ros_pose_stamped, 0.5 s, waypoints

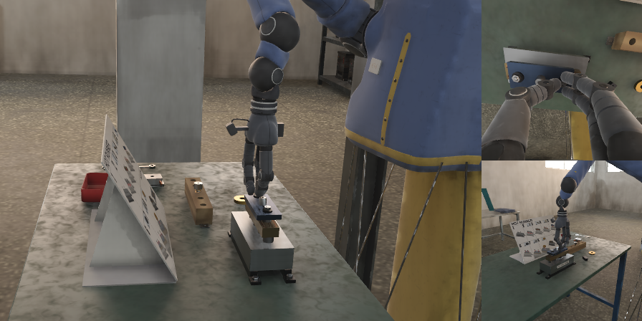R 619 190 156, 0 0 -100, -14 -99 0, 0, tips 0 -13 176, 15 7 177, -15 11 178. Base. Camera 1184 1355 604, -39 -88 -29, -92 39 5
pose: {position: {x: 0.6193, y: 0.1900, z: 0.1556}, orientation: {x: -0.997, y: 0.071, z: -0.002, w: 0.001}}
gripper: {position: 0.0000}
thumb: {thumb_x: 0.0000, thumb_y: -0.0126, thumb_z: 0.1758}
index: {index_x: 0.0152, index_y: 0.0074, index_z: 0.1771}
middle: {middle_x: -0.0152, middle_y: 0.0109, middle_z: 0.1781}
base: {forward: 0.0000, left: 0.0000, turn_left: 0.000}

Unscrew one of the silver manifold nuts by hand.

pose: {position: {x: 0.6163, y: 0.1885, z: 0.1547}, orientation: {x: -0.906, y: -0.424, z: -0.001, w: 0.001}}
gripper: {position: 0.0005}
thumb: {thumb_x: 0.0000, thumb_y: -0.0051, thumb_z: 0.1728}
index: {index_x: 0.0152, index_y: 0.0033, index_z: 0.1753}
middle: {middle_x: -0.0152, middle_y: 0.0042, middle_z: 0.1753}
